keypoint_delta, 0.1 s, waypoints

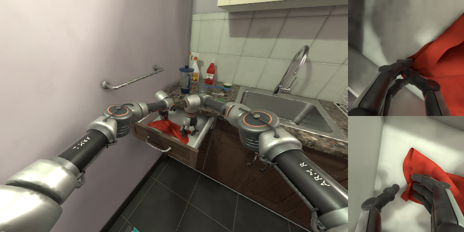R 96 542 546, 2 100 0, -99 2 16, 28, tips 0 -24 145, 23 22 146, 0 22 146, -23 22 147. L -79 554 741, -1 93 38, -14 37 -92, 0, tips 0 4 143, 23 6 144, 0 -11 149, -23 5 144. Base. Head 9 36. Camera 620, 0 59 81, 100 0 0

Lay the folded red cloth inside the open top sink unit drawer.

R498495501505500499496500500t500500499m500500500r500500500 L500502501500501499500501499t500491495i500500500m500515494r500501500 B500500500 E496501
